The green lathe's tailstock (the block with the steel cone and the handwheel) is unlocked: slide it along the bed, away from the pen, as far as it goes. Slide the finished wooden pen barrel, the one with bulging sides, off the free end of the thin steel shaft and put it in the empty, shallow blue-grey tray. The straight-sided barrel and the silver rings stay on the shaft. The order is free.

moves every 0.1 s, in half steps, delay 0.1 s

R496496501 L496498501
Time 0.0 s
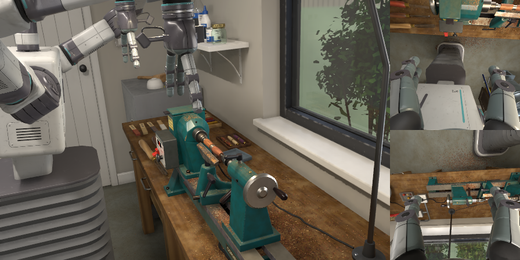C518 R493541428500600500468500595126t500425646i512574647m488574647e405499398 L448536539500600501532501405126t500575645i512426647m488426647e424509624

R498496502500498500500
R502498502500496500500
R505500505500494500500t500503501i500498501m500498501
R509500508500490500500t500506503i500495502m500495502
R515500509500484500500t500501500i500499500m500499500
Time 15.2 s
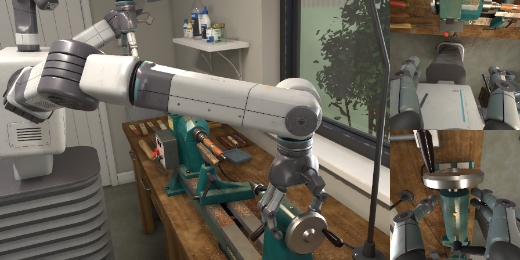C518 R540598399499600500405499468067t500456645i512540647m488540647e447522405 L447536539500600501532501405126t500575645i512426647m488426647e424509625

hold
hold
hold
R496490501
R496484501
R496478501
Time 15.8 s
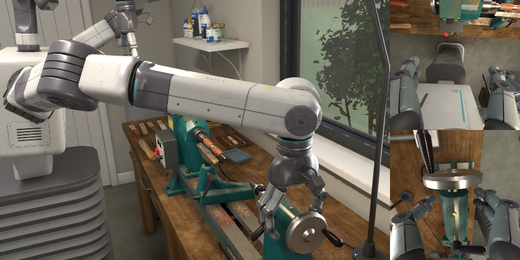C518 R540598399499600500405500468072t500454645i512544646m488544646e446522405 L448536539500600501532501405126t500575645i512426647m488426647e424509624

R497470504
R498458502
R496448501
R496438501
R495430503
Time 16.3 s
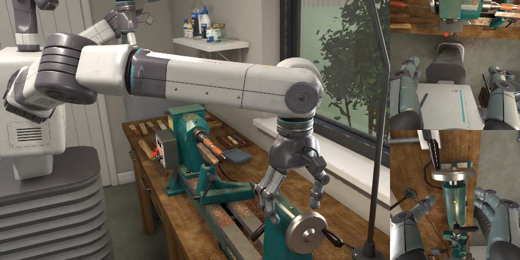C518 R540588399500600500405500468072t500454645i512544646m488544646e446520405 L448536539500600501532501405126t500575645i512426647m488426647e424509624

R495428507
R493430515t500501500i500499500m500499500
R487444534497500506500
R482466554496500509500t500503500i500497500m500497500e509482516
R479480565496500511500t500504500e511486516
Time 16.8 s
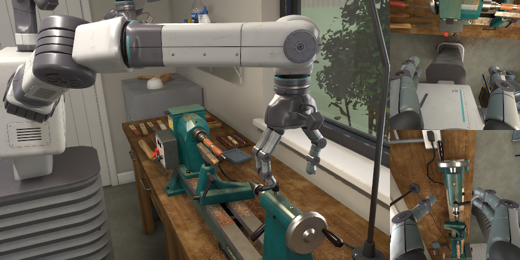C518 R539572404497600499405497468071t500455645i512543646m488543646e445513407 L447536539500600501532501405126t500575645i512426647m488426647e424509624

R479492567498500512500t500509500i500493500m500493500
R479496569498500512500t500503500i500497500m500497500
R477496567496500509500t500507500i500494500m500494500
R477496569496500509500t500501500i500498500m500498500
R477494569498500510500t500505500i500496500m500496500
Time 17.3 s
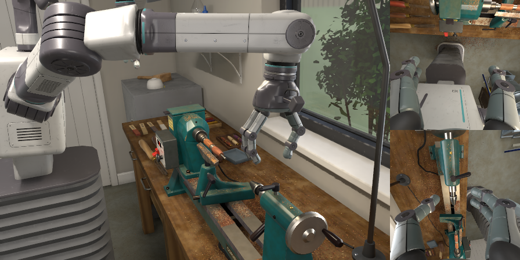C518 R533571422487599495406486468056t500463645i512537646m488537647e446508411 L448536539500600501532501405126t500575645i512426647m488426647e424509624

R479496569498500512500t500501500i500498500m500498500
R478496571496500511500t500504500i500497500m500496500
R479498569496500511500t500511498i500491499m500491499
R479496565498500510500t500503500i500496500m500496500
R481496555499500508500t500504500i500496500m500496500
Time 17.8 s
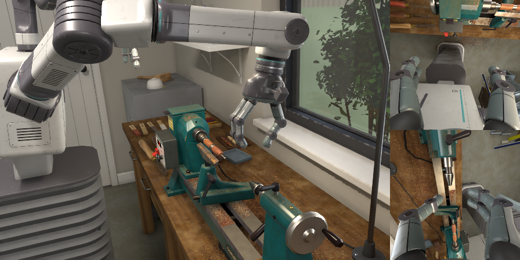C518 R528571441477597492408476469042t500471644i512530646m488530646e450503418 L448536539500600501532501405126t500575645i512426647m488426647e424509624

R482496550499500508500t500498501i500501500m500501500
R486494540499500506500i500500501m500500501
R488496532499500504500
R490496520499500504500i500499500
R493496513m500499500
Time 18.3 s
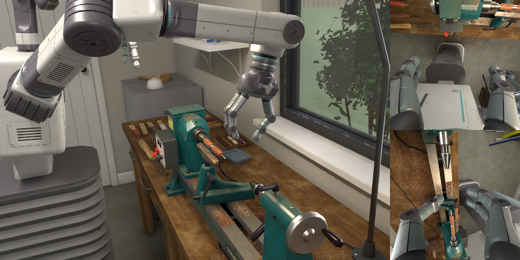C518 R525571452471595490410470469043t500470645i512530647m488530647e453501424 L448536539500600501532501405126t500575645i512426647m488426647e424509624

hold
R495496503
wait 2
R498498502
R498508502e509510508 L499508504e508520500
R498526502e510520512 L499526504e519546497
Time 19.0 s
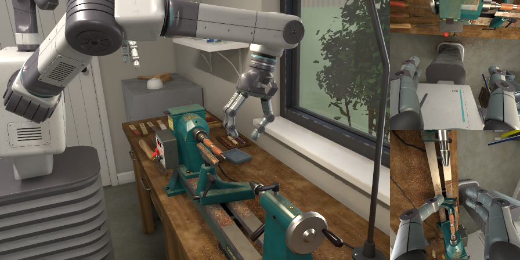C518 R525571453471595490410469469042t500470645i512529646m488529647e454501425 L448536539500600501532501405126t500575645i512426647m488426647e424509624

R500544502500500502500e510534512 L502544502500500502500e527566497
R502548502e511540508 L502550502e529570499
R500548502e509538504 L500550502e526566501
R494538501e506534503 L494540501e522554500
R492528500e504534501 L490532500e521548498
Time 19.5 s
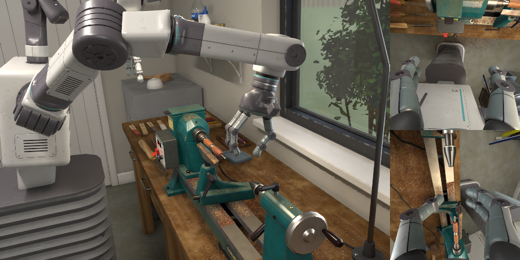C518 R525583453469595490410468469042t500470645i512529646m488529647e455509426 L449548539499600500532501405126t500575645i512426647m488426647e430525624

R492518500e502534500 L488522500500500498500e522544494
R494504501500500498500e500520502 L492506499e514526492
Le507510493
R496492501 L494494501
hold
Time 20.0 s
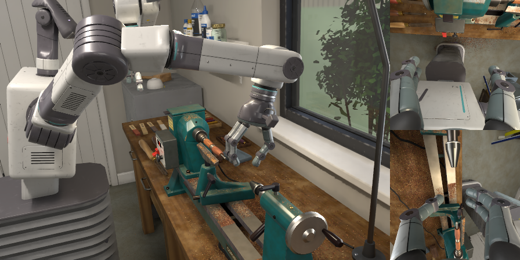C518 R525588453471595491410469469042t500470645i512529646m488529647e454514425 L448553539500600501532501405126t500575645i512426647m488426647e434533623

hold
hold
Re511516494
Re514532482
Re512538478
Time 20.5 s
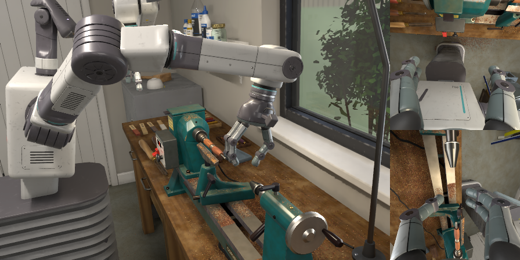C518 R525588453471595491410469469042t500470645i512529646m488529647e454515424 L447553539500600501532501405126t500575645i512426647m488426647e434533623

Re514540480
Re514540482
Re512532488
hold
L498498502
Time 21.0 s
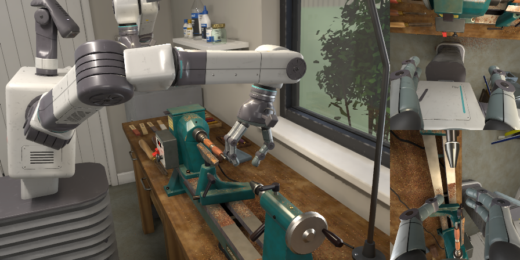C518 R524588453471595491410469469042t500470645i512529646m488529647e456525418 L447553539500600501532501405126t500575645i512426647m488426647e434533623

hold
hold
hold
R497496504
R497496507
R493496515498500502500
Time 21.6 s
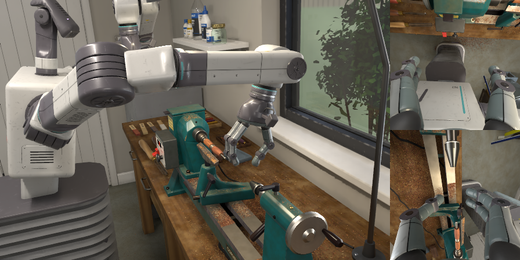C518 R525588453471595491410469469042t500470645i512529646m488529647e456525418 L448553539500600501532501405126t500575645i512426647m488426647e434533623

R490496520497500504500
R489496526499500504500
R488498532499500504500
R486498540499500506500
R485496546497500507500
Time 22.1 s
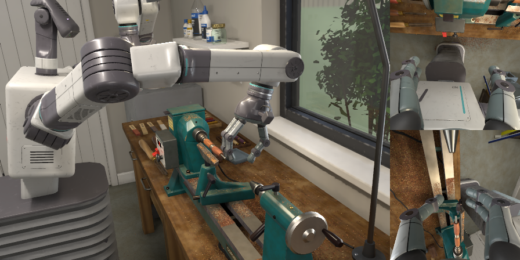C518 R522588460467594489411466470042t500470645i512529646m488529647e458524421 L448553539500600501532501405126t500575645i512426647m488426647e434533623

R484496552497500507500
R483494556499500508500m500499499
R481496555499500508500t500501500
R481496555497500507500e524500535
R482496554497500507500
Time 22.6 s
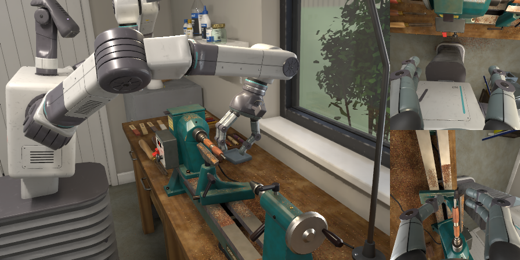C518 R519588474461591487414458470041t500470645i512529646m488528646e462521429 L448553539500600501532501405126t500575645i512426647m488426647e434533623

R482496552499500506500
R482498550499502504500i500499500
R483500548
R481506535
R479514523
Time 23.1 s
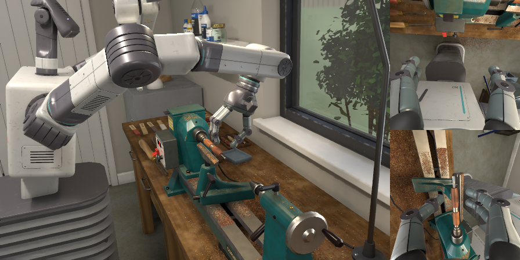C518 R514588487457589485416454472040t500471645i512528646m488528646e466520437 L448553539500600501532501405126t500575645i512426647m488426647e434533623

R481518513
R487514504
R492510500
R494504499
hold
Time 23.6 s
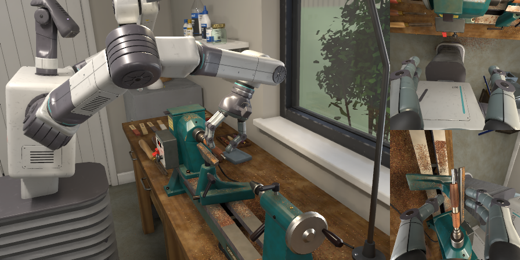C518 R511593489457589486416454472040t500471645i512528646m488528646e466520436 L448553539500600501532501405126t500575645i512426647m488426647e434533623

hold
hold
R498500502t500501500i500499500m500499500
R496502501500500502500t500505499i500496499m500497499
R494504501499500506500t500501500i500499500m500500501
R494506501499500508500t500504500i500497500m500497500
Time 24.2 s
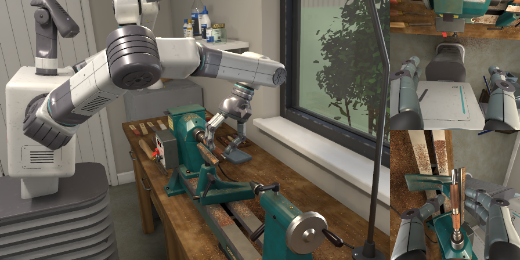C518 R511593489456588485416453472036t500473645i512526646m488527646e467521436 L448553539500600501532501405126t500575645i512426647m488426647e434533623

R494506501497500507500t500501501i500499501m500499501
R494506501497500507500t500501500i500499500m500499500
R494504501497500506500t500505499i500495499m500495499
Rt500501500i500499500m500499500
R496498501500500502500t500504499i500497499m500497499
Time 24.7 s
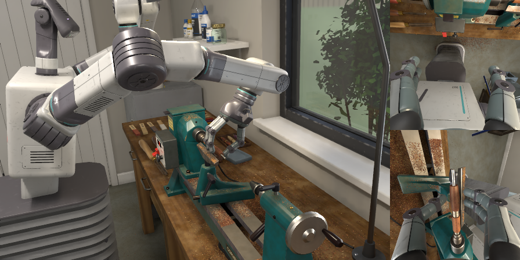C518 R510596489450585483419447473029t500477645i512523646m488524646e469522439 L448554539500600501532501405126t500575645i512426647m488426647e434533623

Rt500501501i500499501m500499501
Rt500503501i500496501m500496501
Rt500503501
Rt500505500i500495500m500495500
Rt500505500i500494500m500494500
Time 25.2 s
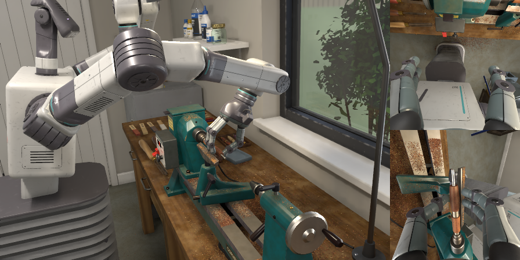C518 R510596489449585483420447473022t500480646i512519647m488520647e469522439 L448554539500600501532501405126t500575645i512426647m488426647e434533623

Rt500505500i500494500m500494500
Rt500500499i500494500m500494500
Rt500502499i500498499m500498499
Rt500507497i500496498m500496498
Rt500513496i500493497m500493497
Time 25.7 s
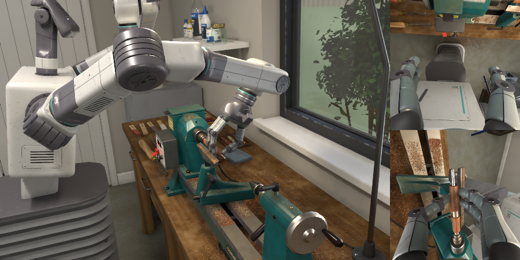C518 R510596489449585483420447473015t500482646i512514647m488515647e469522439 L448553539500600501532501405126t500575645i512426647m488426647e434533623

Rt500515494i500490496m500490496
hold
hold
R498496500
R498496498
R499496496
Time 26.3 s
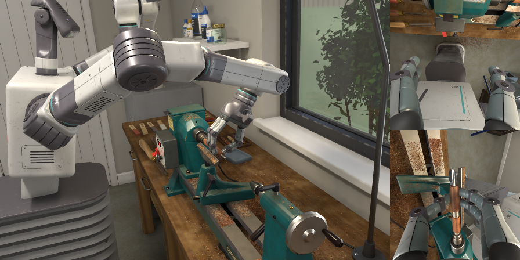C518 R510596489449585483420447473013t500484645i512514647m488514646e469522439 L448554539500600501532501405126t500575645i512426647m488426647e434533623

R499496494
R500494490
R500494488
R501496486
R503496482
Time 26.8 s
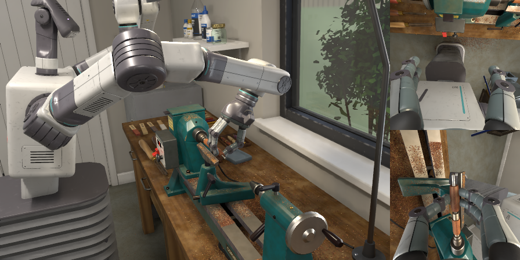C518 R511596487449585483420447473013t500484645i512514646m488514646e469523438 L448554539500600501532501405126t500575645i512426647m488426647e434533623

R504496480
R503496482
R503496482
R501496482
R501496482
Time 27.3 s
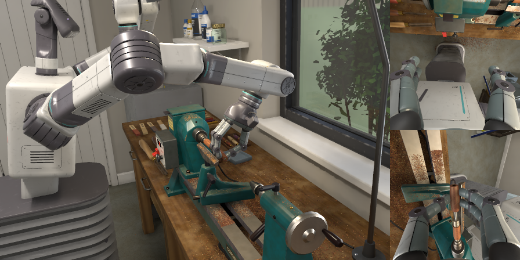C518 R513596482449585483420447473013t500484645i512514646m488514646e468523436 L448553539500600501532501405126t500575645i512426647m488426647e434533623

R503496482
R504498480
R502498480
R501496482
R503496484
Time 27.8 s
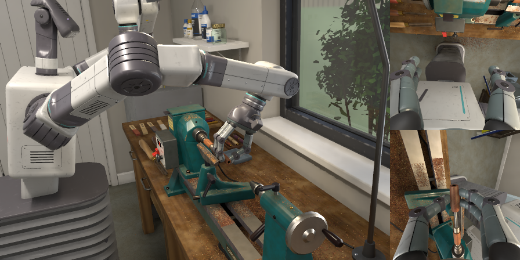C518 R514596476449585484420447473012t500484645i512514646m488514646e467524434 L447553539500600501532501405126t500575645i512426647m488426647e434533623

R503496482
R503496482e503512494
R503496482
R503496482
R503496486
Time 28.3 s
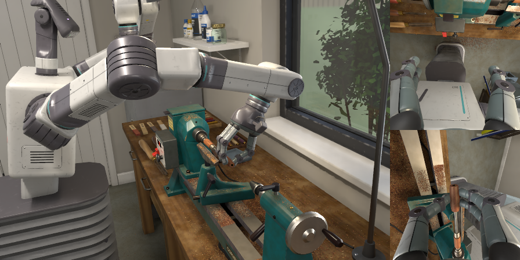C518 R516596471449585484420447473012t500484645i512514646m488514646e467525431 L448554539500600501532501405126t500575645i512426647m488426647e434533623

R502496488
R500496490
R500496492
R499496496
R498496498
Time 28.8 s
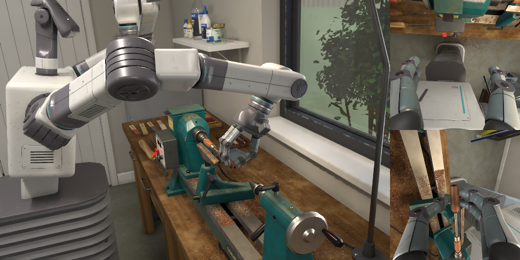C518 R517596468449585483420447473012t500484645i512514646m488514646e466526430 L448554539500600501532501405126t500575645i512426647m488426647e434533623

hold
hold
hold
R498494502 L498498500500500498500
R500492502500502498500 L500500500501502496500t500499500i500501500m500501500e495490505
R501486504500504498500 L505500497499502494500e489480506
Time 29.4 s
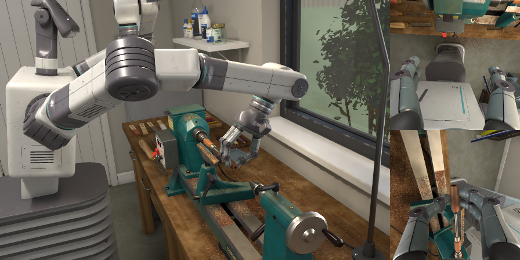C518 R518596467449585483420447473012t500484645i512514646m488514646e466526430 L448554539501600501532501405126t500575645i512426647m488426647e434533623

R503482505501506496500 L509500494500504490500e489478502
R507478507499508496500 L516504491500504488500t500496501i500503501m500503501e487476504
R511474508499510494500 L519504487499506485500t500498500i500502500m500502500e484468501
R512472512499514494500 L525506486499508482500t500497501i500503501m500503501e482466499
R513464519501516494500 L528504483500508478500t500499499i500501499m500501499e482466497
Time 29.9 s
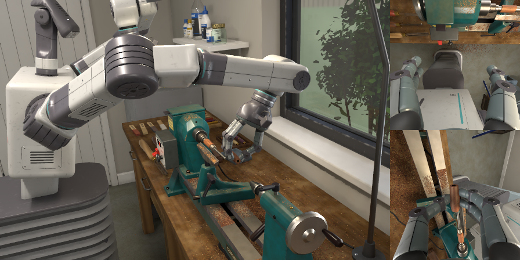C518 R520591469452587487416450479012t500484645i512514646m488514646e466525431 L453555536511599501528498404125t500572646i512429647m488429647e430526624

R512470523501516494500 L532512480501508476500t500498501i500501501m500501501e491480492
R515468527500516492500 L537514478499510471500t500491503i500507502m500507502
R516470532500518492500 L539514477500512469500t500498500i500503500m500503500
R516472536500518492500 L541514477500512469500t500495501i500504501m500504501
R513476537500518492500 L541512475500512469500t500504497i500497498m500497498
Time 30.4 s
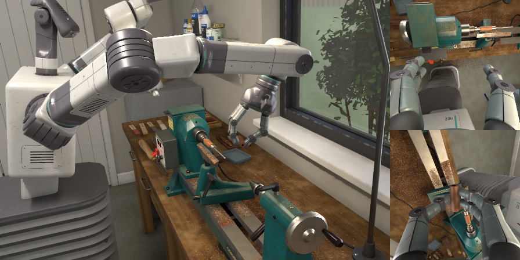C518 R525583476456590495411456493012t500484645i512514646m488514646e466522435 L464559530535594499517493402114t500566647i512434648m488434648e428520622

R511480539501518492500 L541510475500512469500t500500498i500501498m500501498
R511482541501518492500 L539512475500512469500t500499499i500501499m500501499
R511484541500518492500 L539514477500512469500t500496500i500504500m500504500
R509484540500516492500 L539512477500512469500t500497501
R506486542500516492500 L541514475500512467500t500490502i500508502m500508502
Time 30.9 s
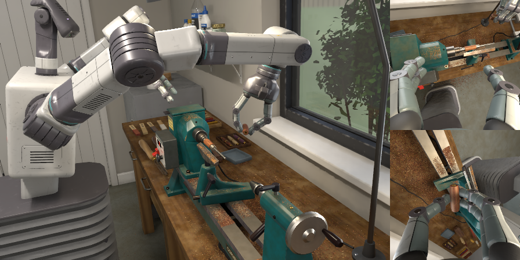C518 R530579487462593502408462509012t500484645i512514646m488514646e468520439 L477563523560580494503490401111t500564646i512436647m488436647e428520619

R504488542501516492500 L541514475500512467500t500498500i500503500m500503500
R504488542501516492500 L541512475500512469500t500499499i500503499m500503499
R503490535499514494500e508510510 L541512477500512469500
R500492531501512494500e513516505 L543512480500510469500t500499499i500503499m500503499
R499496524501510496500e507512503 L545514480500512469500t500497500i500503500m500503500
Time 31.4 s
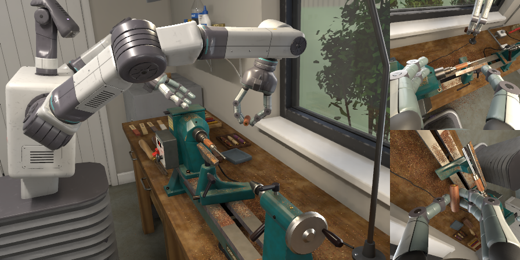C518 R532577497469595507408468522012t500484645i512514646m488514646e468519443 L490567516579560487490492401101t500560646i512442647m488442647e430520616

R499494518501508496500e508504510 L545514480502512470500t500497500i500504500m500504500
R497496514 L544514482500512469500t500496500
R498496510500502498500 L544512482500512469500i500504500m500504500
R497496506 L542516482500512469500t500497500
L542516482500510469500t500497500i500504500m500504500
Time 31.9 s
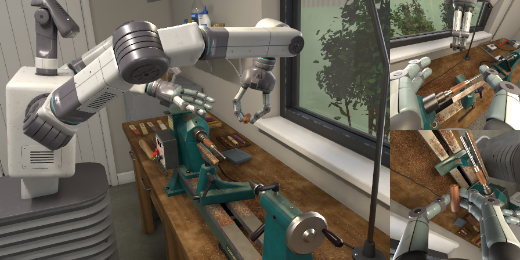C518 R532577501472596508408471526012t500484645i512514646m488514646e469519443 L503571510590536478477497403091t500556646i512447647m488447647e432523613

L543512486500506480500t500497500e514518478
L543508488t500497500i500503500m500503500
L541506489500502498500t500497500
L534508490t500496500i500505500m500505500
L532506492t500499500i500501500m500501500
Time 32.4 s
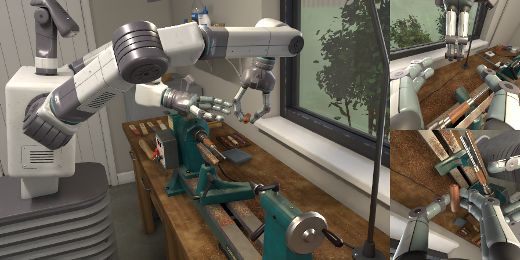C518 R532577501472596509408471526012t500484645i512514646m488514646e469519443 L516575505593526474473500404083t500551646i512451646m488451646e436527607

L526504493t500498500i500502500m500502500
L518502493t500500499i500498500m500498500
L513502496t500500499
L509500498t500501500
L504498499
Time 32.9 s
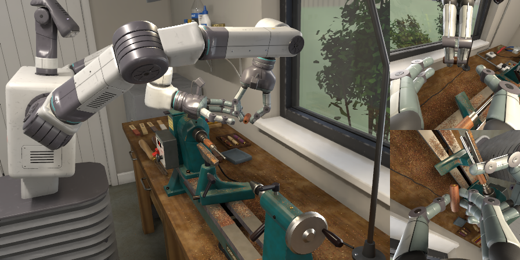C518 R532577501472596509408471526012t500484645i512514646m488514646e469519443 L522576504593526474473500404081t500550645i512452647m488452647e438531604

hold
hold
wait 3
L495494503
L493494503
L493494503
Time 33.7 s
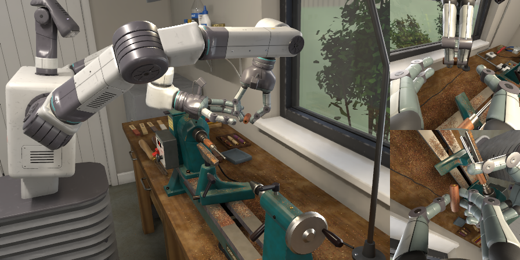C518 R532577501472596509408471526012t500484645i512514646m488514646e469519443 L523576503593526473472500404082t500550645i512451646m488451646e438531604

hold
L498496502
Lt500499500
hold
L500498500t500499500i500501500m500501500
L504498499t500497500i500502500m500502500
L509500498t500493500i500505500m500505500
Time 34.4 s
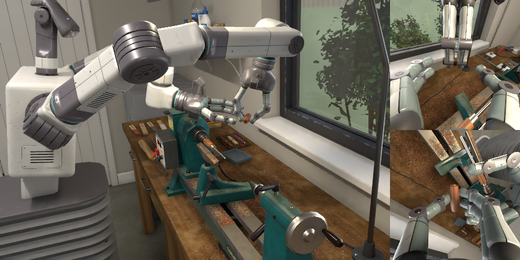C518 R532577501472596509408471526012t500484645i512514646m488514646e469519443 L523576503593526473472500404081t500550645i512451646m488451646e438531604

L511502496t500499500i500501500m500501500
L513502496t500497500i500503500m500503500
L515500497t500501500i500501500m500501500
L515502497i500502500m500502500
L513502498t500495500i500506500m500506500
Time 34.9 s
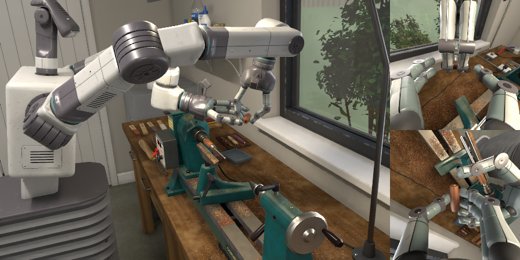C518 R532577501472596509408471526012t500484645i512514646m488514646e469519443 L527577502593526474473500404074t500546645i512455646m488455646e439533602

L511500498t500498500i500502500m500502500
L508496500t500494500i500504500m500504500
L504498499t500501500i500499500m500499500
hold
hold
